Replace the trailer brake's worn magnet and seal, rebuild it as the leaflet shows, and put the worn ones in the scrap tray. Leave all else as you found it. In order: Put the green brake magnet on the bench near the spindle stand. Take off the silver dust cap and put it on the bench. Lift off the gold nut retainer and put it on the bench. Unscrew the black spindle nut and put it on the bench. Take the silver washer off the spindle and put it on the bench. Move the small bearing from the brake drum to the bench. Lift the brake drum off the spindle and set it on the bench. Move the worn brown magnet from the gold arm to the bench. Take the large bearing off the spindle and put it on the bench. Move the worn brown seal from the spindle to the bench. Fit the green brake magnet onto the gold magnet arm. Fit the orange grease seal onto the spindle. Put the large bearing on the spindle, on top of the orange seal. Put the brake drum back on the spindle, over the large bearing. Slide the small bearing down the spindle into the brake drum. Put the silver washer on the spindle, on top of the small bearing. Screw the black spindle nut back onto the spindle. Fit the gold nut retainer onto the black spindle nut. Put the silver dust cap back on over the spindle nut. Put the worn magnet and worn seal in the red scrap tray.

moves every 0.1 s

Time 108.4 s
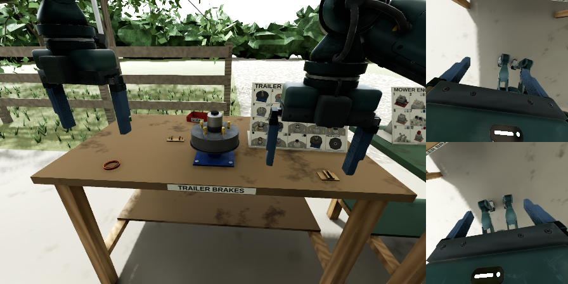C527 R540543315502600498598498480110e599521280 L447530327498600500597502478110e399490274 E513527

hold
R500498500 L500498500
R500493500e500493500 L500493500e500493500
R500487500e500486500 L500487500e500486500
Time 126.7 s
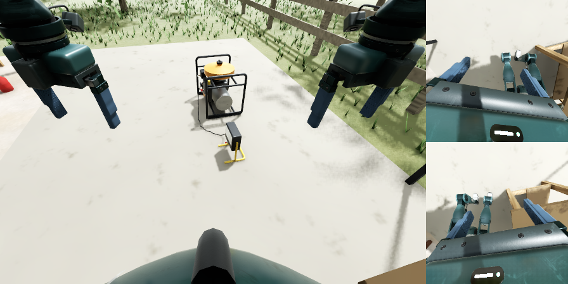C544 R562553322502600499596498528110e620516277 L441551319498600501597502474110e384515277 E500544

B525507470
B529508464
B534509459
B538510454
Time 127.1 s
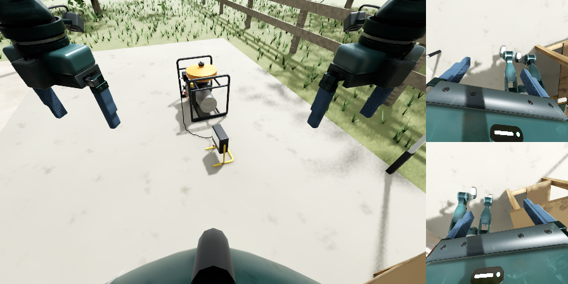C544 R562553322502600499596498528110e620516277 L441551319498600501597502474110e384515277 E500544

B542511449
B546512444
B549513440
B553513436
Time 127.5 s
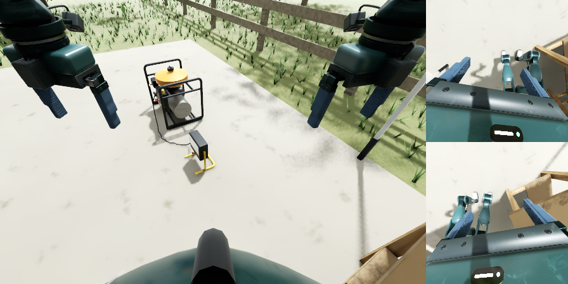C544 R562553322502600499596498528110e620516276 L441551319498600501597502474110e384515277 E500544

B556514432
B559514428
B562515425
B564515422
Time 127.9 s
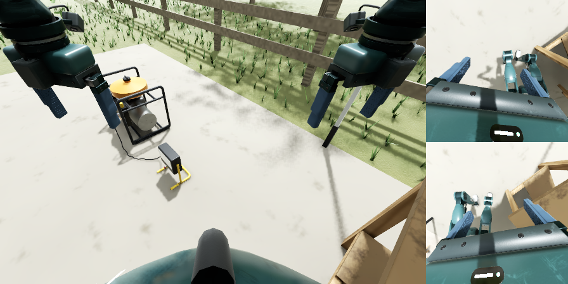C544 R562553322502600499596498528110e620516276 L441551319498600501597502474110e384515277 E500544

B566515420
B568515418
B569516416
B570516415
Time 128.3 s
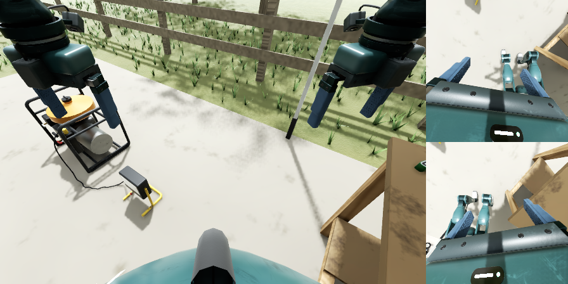C544 R562553321502600499596498528110e620516276 L441551319498600501597502474110e384515277 E500544

B570516414
B571516414
B571516414
B570516415
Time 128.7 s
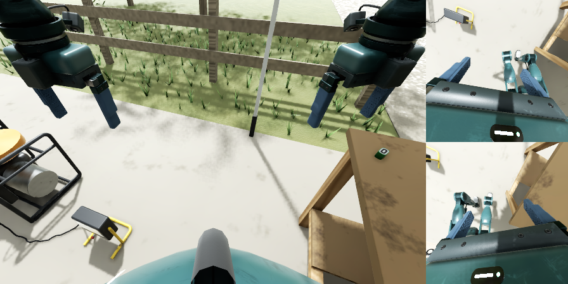C544 R562553322502600499596498528110e621516276 L441551319498600501597502474110e385515285 E500544

B569516416
B568516418
B567516419
B565515421
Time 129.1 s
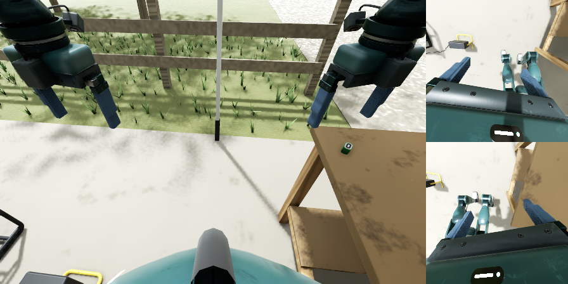C544 R562553321502600499596498528110e621516276 L441551319498600501597502474110e384515277 E500544

B562515424
B559514428
L501499499500500500500 B557514431
B554513434
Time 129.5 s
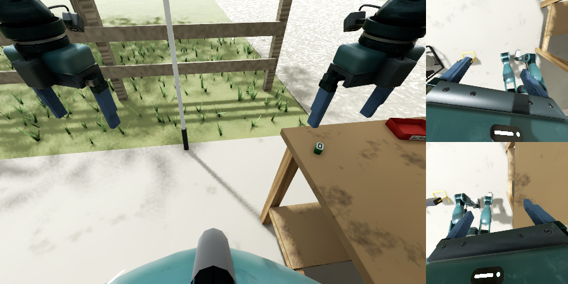C544 R562553321502600499596498528110e620516276 L441551319498600500597502474110e384515277 E500544

L500500500 B551513438
B547512443
B543511447
B539510452
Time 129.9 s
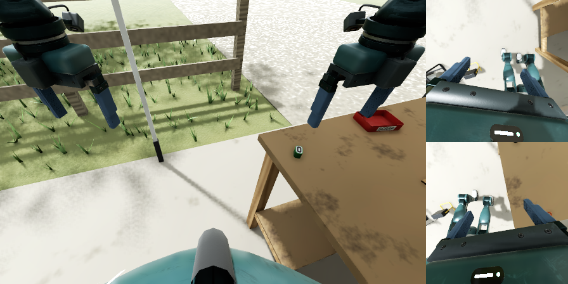C544 R562553321502600499596498528110e621516276 L441551319498600500597502474110e385515282 E500544

B535510457
B530509463
B525507469
B521506474
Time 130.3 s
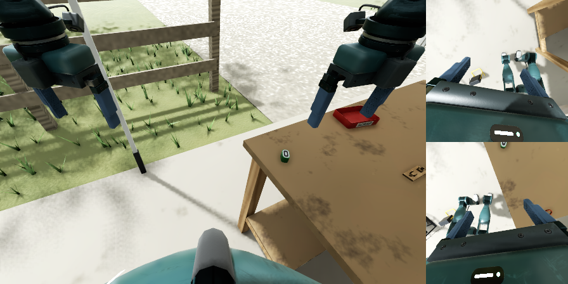C544 R562553321502600499596498528110e621516276 L441551319498600500597502474110e384515279 E500544

B516505480
B511504486
B506502492
hold
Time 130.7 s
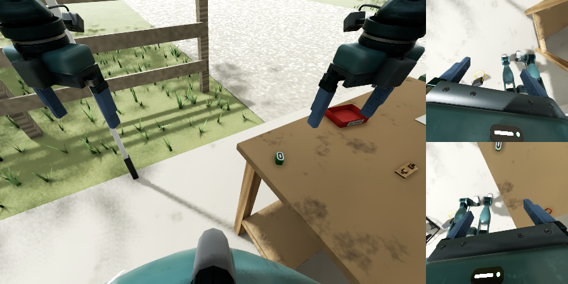C544 R562553321502600499596498528110e620516276 L441551319498600500597502474110e384515277 E500544

hold
hold
hold
hold
hold
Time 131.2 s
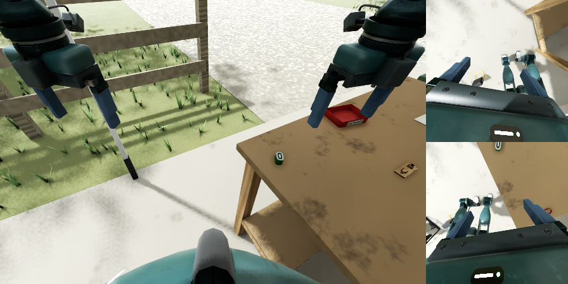C544 R562553322502600499596498528110e620516276 L441551319498600500597502474110e384515277 E500544

hold
B498496498
B495489494
B493482490
B492480489
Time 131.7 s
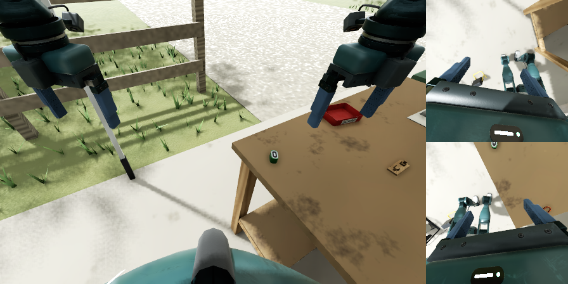C544 R562553321502600499596498528110e622516275 L441551319499600500597502474110e386515277 E500544

B493484492
B497492496
hold
hold
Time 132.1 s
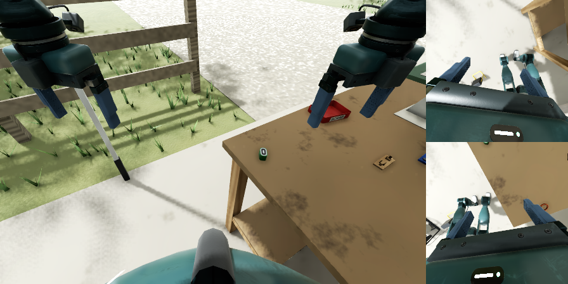C544 R562553322502600499596498528110e620516276 L441551319498600501597502474110e384515277 E500544

hold
hold
hold
hold
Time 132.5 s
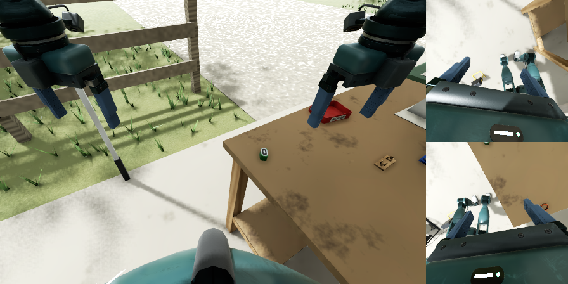C544 R562553322502600499596498528110e620516276 L441551319498600500597502474110e384515277 E500544

R499507505500501500460
R498516511500503500460
R495527520500505500460
R492535527500506500460
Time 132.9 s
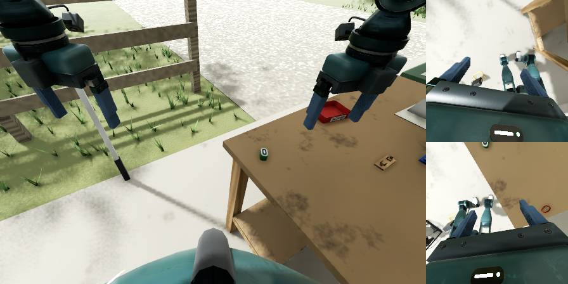C544 R560560326502600499597498524089e619518279 L441551319498600501597502474110e384515277 E500544

R489541531500506500460
R489544533500507500461
R490545534501508500500e482514522
R491546536501508500500e480512521
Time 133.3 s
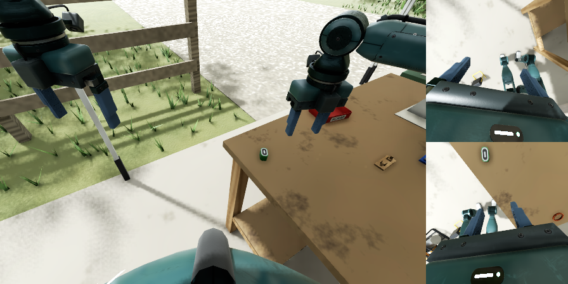C544 R556578340502600498599498513053e612524289 L441551319498600501597502474110e384515277 E500544

R492545536501508500500e479517521
R492545535501507500500e477520521
R492546534501507500500e474520520
R492546534501508500500
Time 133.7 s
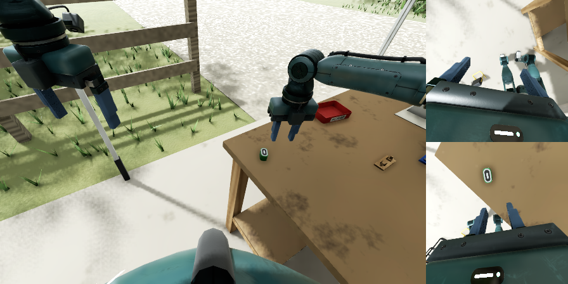C544 R553598355502600498600498502041e601531298 L441550319498600500597502474110e384515277 E500544

R492543533501507500500
R493537529501506500500
R496526521501505500500
R498515513501503500500
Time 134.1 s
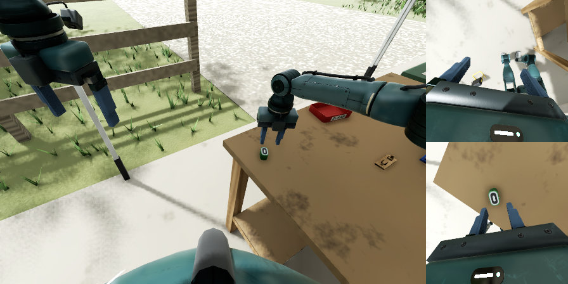C544 R550613367502600498600498493041e589540304 L441550319498600501597502474110e384514277 E500544

R499508507
R499504504
hold
hold
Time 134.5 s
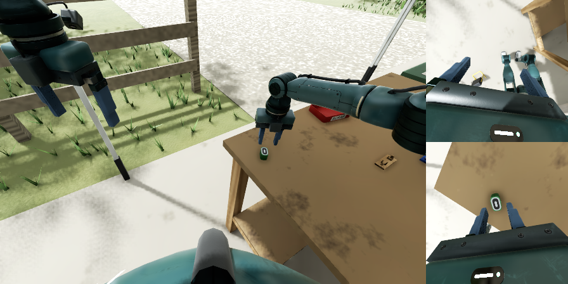C544 R550615369502600498600498492041e587542305 L441550319498600500597502474110e384514277 E500544

R500500500500501500500
hold
hold
R499506498
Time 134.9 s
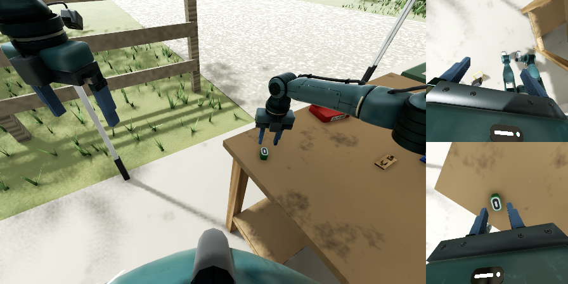C544 R550615369502600498600498491041e587542305 L441550319498600500597502474110e384514277 E500544

R498513496
R498519496500500501500
R498521497
R499518498e497506499
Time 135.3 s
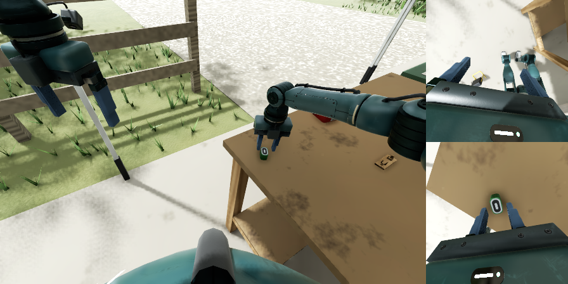C544 R549621368501600498600499491041e587546305 L441550319498600500597502474110e384514277 E500544

R499512499
R500506499
hold
hold
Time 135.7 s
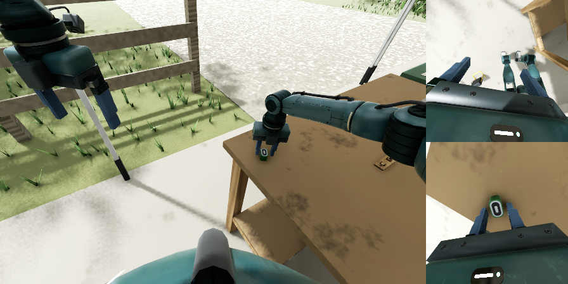C544 R549627367501600498600499491041e586548305 L441551319498600500597502474110e384515277 E500544

hold
hold
R500500501500501500473
R500500501500502500500
hold
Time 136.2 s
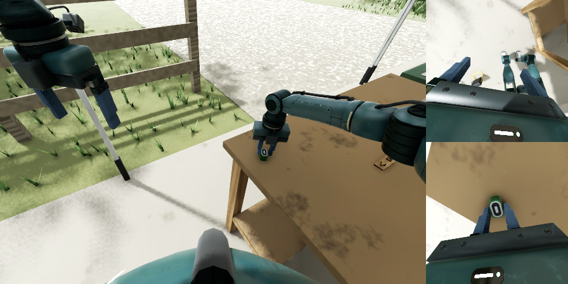C544 R549627368501600498599499489026e586548305 L441551319498600500597502474110e384515277 E500544

hold
hold
R500499500
R500492499500499500500
R500482499500498500500
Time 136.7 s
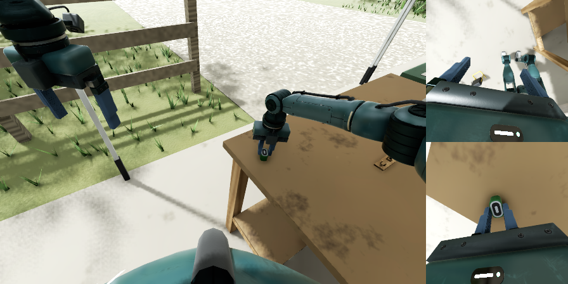C544 R549626367501600498599499490025e586548305 L441551319498600500597502474110e384515277 E500544

R501469498500498500500
R503460494500498500500
R506456483500496500500e524473492
R508456473500494500500
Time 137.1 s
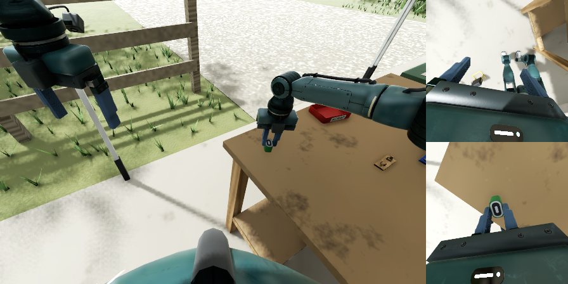C544 R550610364501600499600498494025e593538303 L441550319498600500597502474110e384515277 E500544

R509455469499493500500
R510454470499492500500
R511455469499492500500
R511455467499493500500e525478478
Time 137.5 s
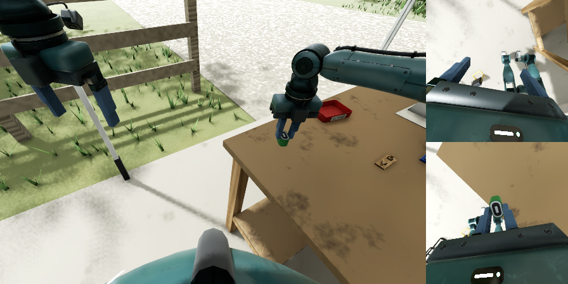C544 R554590351502600499600498506025e606528294 L441550319498600500596502474110e384514277 E500544

R510454466500493500500
R509454466500492500500
R509455464499492500500
R508456463499492500500
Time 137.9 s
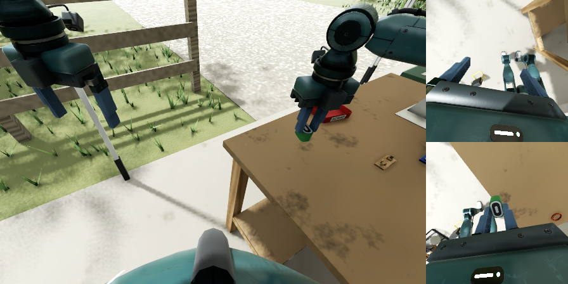C544 R558571336502600500599498517025e615521285 L441550319498600500597502474110e384515277 E500544

R507457466499492500500
R507460472499493500500e509486484
R505471480499496500500e506488488
R503483487499497500500
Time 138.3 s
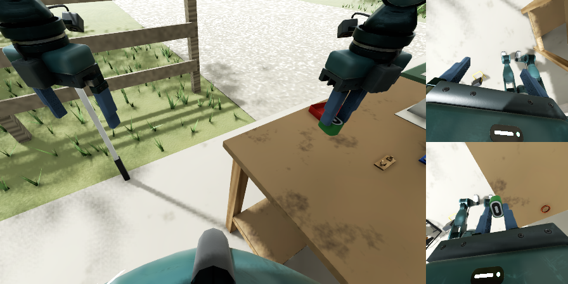C544 R561555323502600499597498526025e620516277 L441551319498600500597502474110e384515277 E500544

R501491493
R501495497
R500498499
hold
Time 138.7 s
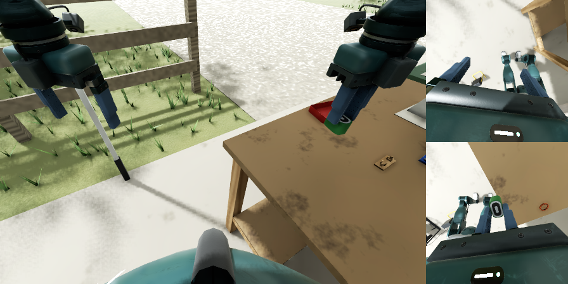C544 R562553321502600499596499527025e620516276 L441551319498600500597502474110e384515277 E500544

hold
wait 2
B498499497
B491495488
B481490475
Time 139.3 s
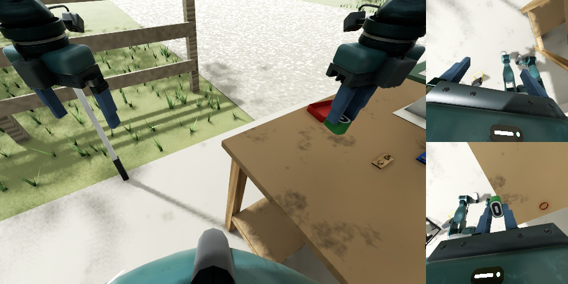C544 R562553321502600498596498527025e621516276 L441551319499600500597501474110e384515277 E500544

B471485461
B462481449
B454477440
B449475433
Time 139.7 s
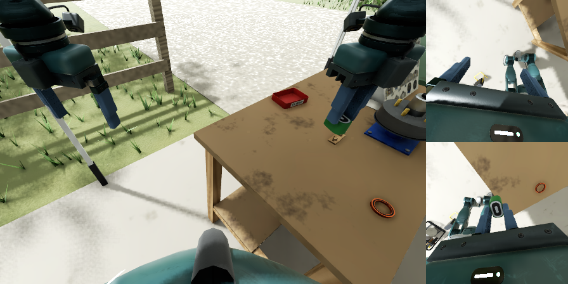C544 R562553321502600498596499527025e620516276 L441551319498600500597502474110e384515277 E500544

B445474428
B443473425
B443473425
B446474428
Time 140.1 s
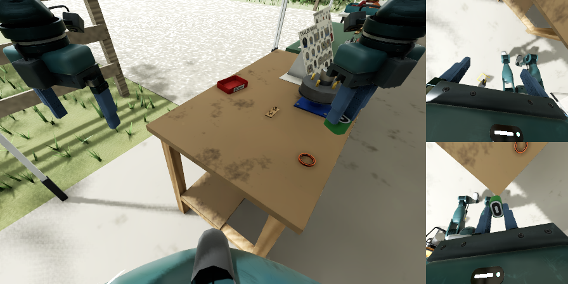C544 R561553321502600499596499527025e620516276 L441551319498600500597502474110e384515277 E500544

B450476433
B456479441
B463482451
B472486463
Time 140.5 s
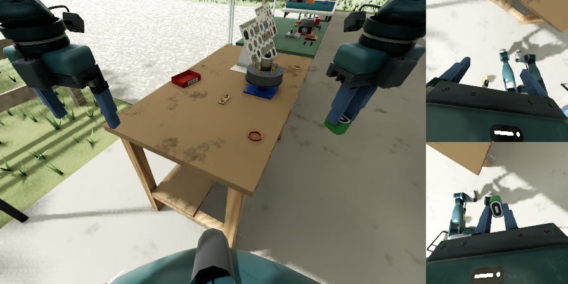C544 R561553321502600499596499527025e620516277 L441551319498600500597502474110e384515278 E500544

B482490475
B493495488
B502497493
B509494486
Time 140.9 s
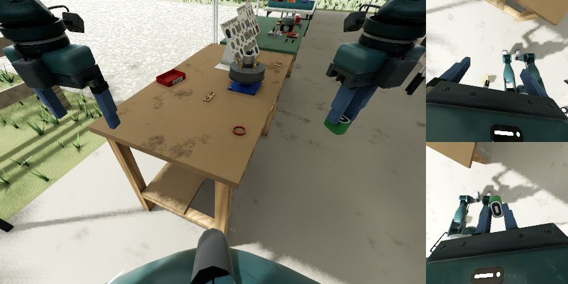C544 R561553321502600499596499527025e620516277 L441551319498600501597502474110e384515278 E500544

B514487473
B520480460
B525474450
B529470441
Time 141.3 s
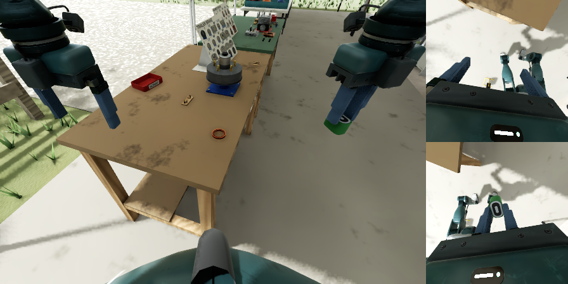C544 R562553321502600499596498527025e620516276 L441551319498600501596502474110e384515277 E500544

B532466433
B535463428
B537462425
B537462424
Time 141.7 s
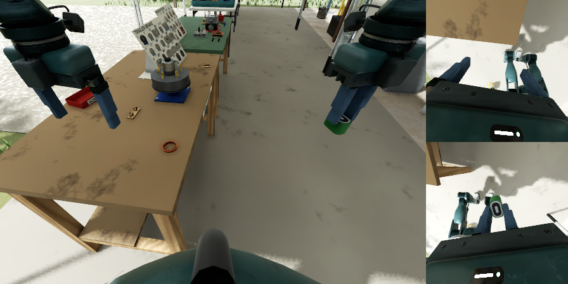C544 R561553321502600499596499527025e620516276 L441551319498600500596502474110e384515277 E500544

B536463425
B534464429
B532467435
B529471442
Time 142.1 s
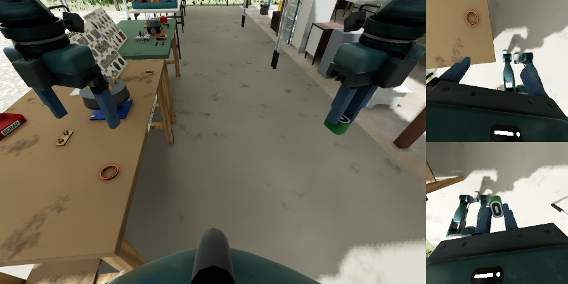C544 R561553321502600499596499527025e620516276 L441551319498600500597502474110e384515277 E500544

B525476451
B519481462
B513487473
B507494485
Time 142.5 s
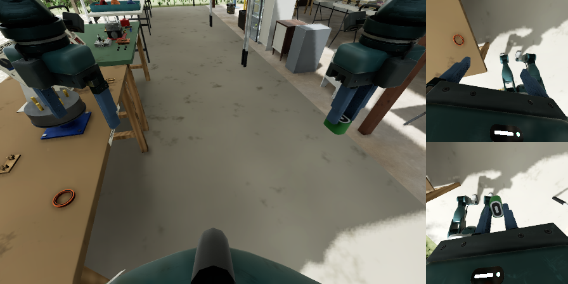C544 R561553321502600498596499527025e620516276 L441551319498600500597502474110e383515277 E500544

B503498497
B502498505
B505496509
B509493512
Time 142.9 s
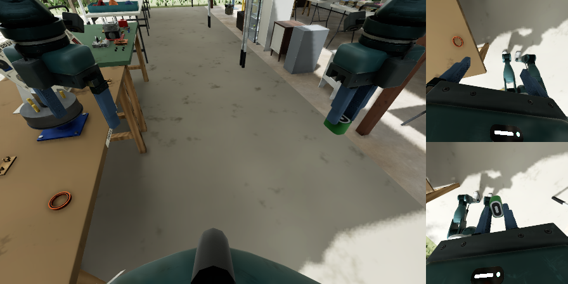C544 R561553321502600499596498527025e620516277 L441551319498600501597502474110e384515278 E500544

B513491516
B516488520
B518486525
B521484529
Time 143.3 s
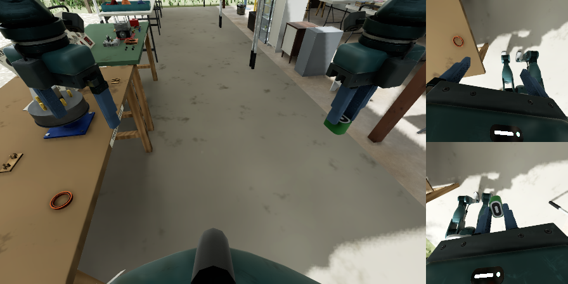C544 R561553321502600499596498527025e620516276 L441551319498600501597502474110e384515277 E500544

B523483533
B526481536
B529479540
B532476544
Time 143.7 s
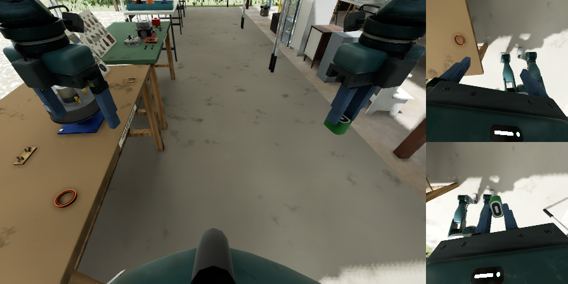C544 R561553321502600499596498527025e620516277 L441551319498600501597502474110e384515277 E500544

B534475547
B536474550
B539472553
B541471556
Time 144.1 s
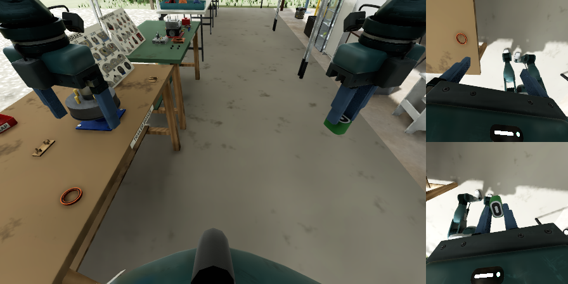C544 R561553321502600499596498527025e620516277 L441551319498600501597502474110e384515277 E500544

B543470559
B545469561
B546467563
B548466565
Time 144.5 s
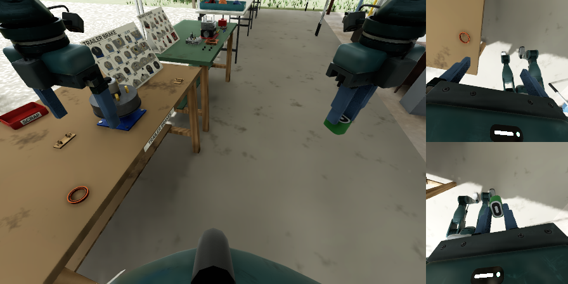C544 R561553321502600499596499527025e620516276 L441551319498600501597502474110e384515277 E500544

B549466567
B551465569
B551464570
B552464571
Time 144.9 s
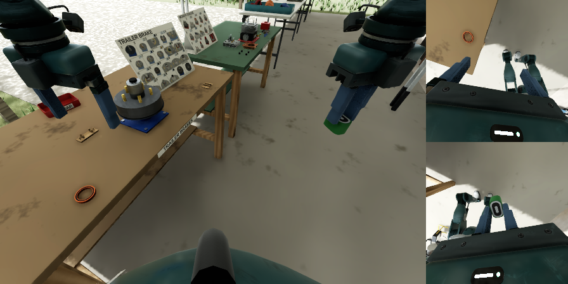C544 R561553321502600498596499527025e620516276 L441551319498600501597502474110e384515277 E500544

B553464572
B553463573
B553463573
B553463572
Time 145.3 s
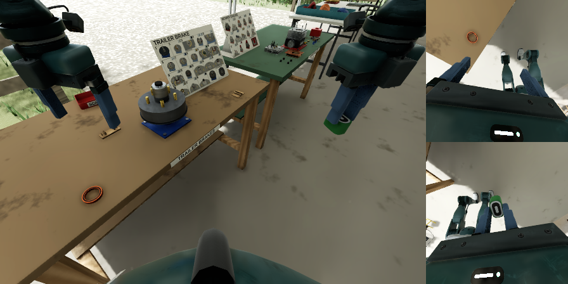C544 R561553321502600498596499527025e620516276 L441551319498600501597502474110e384515277 E500544

B554463572
B553463572
B553464572
B552465570
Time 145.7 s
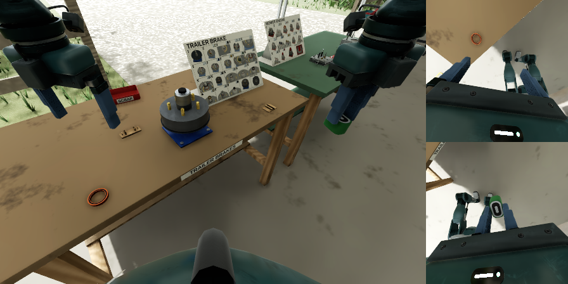C544 R561553321502600498596499527025e620516276 L441551319498600501597502474110e384515277 E500544

B551465569
B549465568
B548466566
B547467564
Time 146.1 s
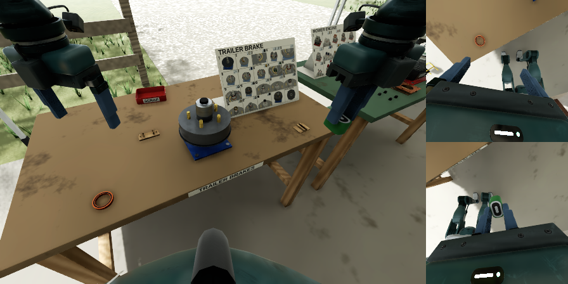C544 R561553321502600498596499527025e620516276 L441551319498600501597502474110e384515277 E500544

B545468562
B543469560
B541471557
B539472554
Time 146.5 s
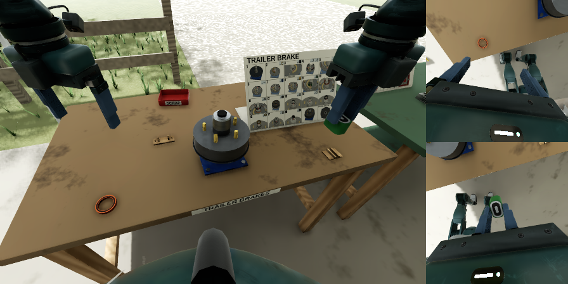C544 R561553321502600498596499527025e620516276 L441551319498600501597502474110e384515277 E500544

B537473551
B535474548
B533476544
B530478541
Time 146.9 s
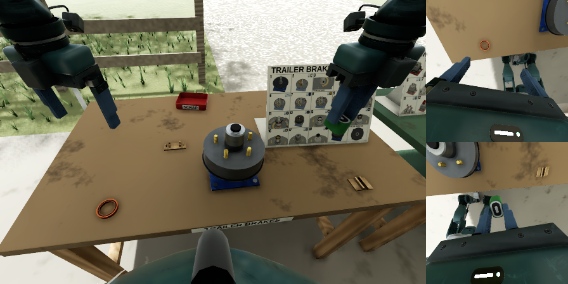C544 R561553321502600498596499527025e620516276 L441551319498600501597502474110e384515277 E500544

B527480538
B524482534
B521484530
B519486526
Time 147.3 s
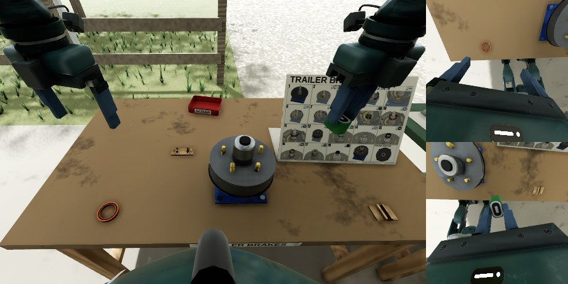C544 R561553321502600498596499527025e620516276 L441551319498600500597502474110e384515277 E500544

B516488522
B513491518
B509493514
B506495510
